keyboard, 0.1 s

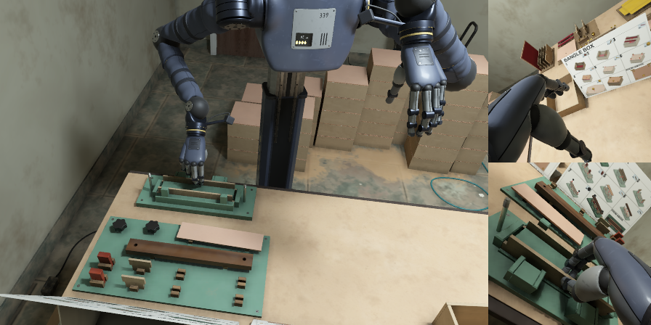R -110 847 909, 1 99 -15, -5 -14 -99, 0, tips 15 41 123, 22 56 124, 6 55 124, -10 43 56, -22 42 51. L 338 439 684, 0 100 0, -14 0 99, 96, tips 15 12 123, 21 -106 124, 4 -106 125, -13 -107 122, -28 -104 102. Base. Camera 902, 2 65 76, 100 -3 0

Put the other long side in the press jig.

R> thumb 0 -3 1 index 0 3 1 middle 0 2 1
